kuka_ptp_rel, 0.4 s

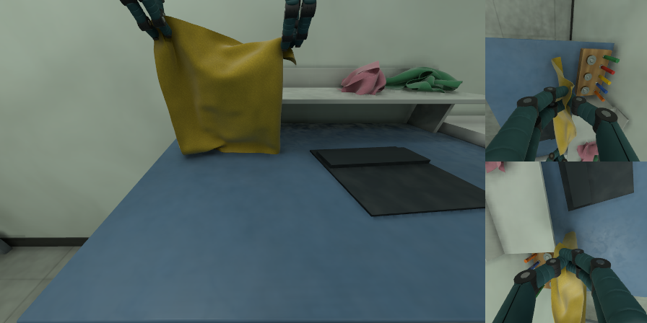R joints 106 45 -72 86 -92 93 70, 544 -86 1092, 26 -6 -96, -96 9 -27, 0, tips 0 -5 144, 12 -2 144, -12 5 147. L joints 108 59 -78 86 -76 80 50, 552 141 1108, 21 -18 -96, 98 -1 22, 0, tips 0 5 145, 12 -5 146, -12 -3 147. Torso joints 479. Base. Head 0 31. Camera 198 0 1055, 85 0 -52, 0 -100 0

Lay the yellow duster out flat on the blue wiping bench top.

R: PTP_REL {A1 -2.26, A2 2.05, A3 -0.32, A4 8.42, A5 -0.90, A6 -1.12, A7 5.91}
L: PTP_REL {A1 -1.81, A2 3.89, A3 -0.80, A4 10.00, A5 -1.49, A6 -3.19, A7 5.43}
